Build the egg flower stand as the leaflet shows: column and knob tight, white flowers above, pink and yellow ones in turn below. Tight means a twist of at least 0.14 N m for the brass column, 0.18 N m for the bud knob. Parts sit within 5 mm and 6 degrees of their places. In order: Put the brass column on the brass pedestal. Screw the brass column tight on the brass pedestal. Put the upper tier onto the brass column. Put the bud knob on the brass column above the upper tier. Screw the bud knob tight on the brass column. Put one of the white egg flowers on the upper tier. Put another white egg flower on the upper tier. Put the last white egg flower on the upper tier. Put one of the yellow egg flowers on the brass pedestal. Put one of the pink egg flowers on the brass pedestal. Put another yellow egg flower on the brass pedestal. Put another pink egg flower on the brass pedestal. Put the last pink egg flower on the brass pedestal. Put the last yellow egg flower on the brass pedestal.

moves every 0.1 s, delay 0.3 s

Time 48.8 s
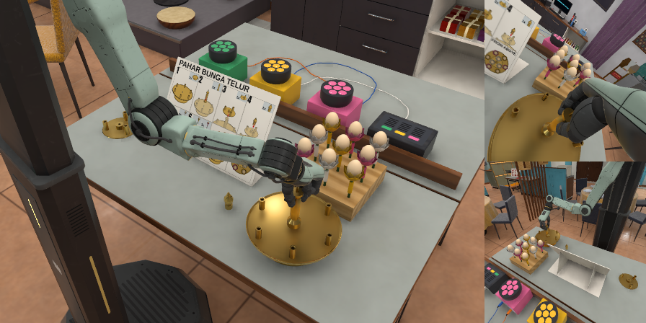C541 R534722468501600505569496572015t519537649i530571650m507572649r486552567e445676486

R501501500500518500500
R501501500500518500500
R500501500500518500500
R500501500500518500500
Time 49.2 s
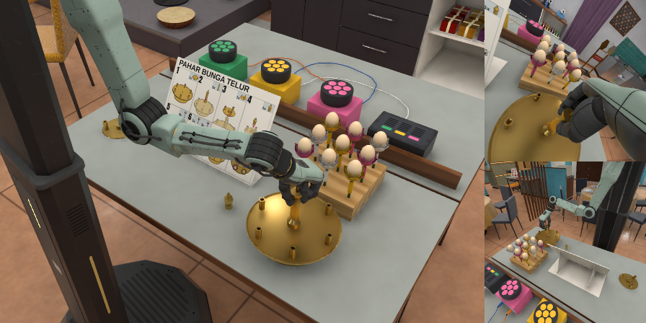C541 R534722468503600504586495551015t519537649i530571650m507572649r486552567e437679491

R500501500499518500500
R500501500499518500500
R501501500500518500500t501526491m501489495
R501501500500518500500
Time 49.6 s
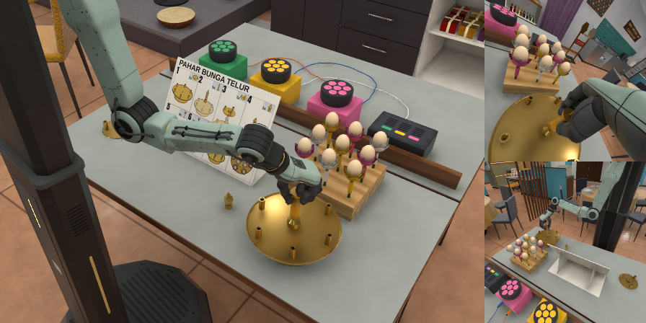C541 R534722468504600504597496525015t519537649i530571650m507572649r486552567e432681495

R500501500500518500500
R500501500499514500500
R500501500499510500500
R500501500500505500500
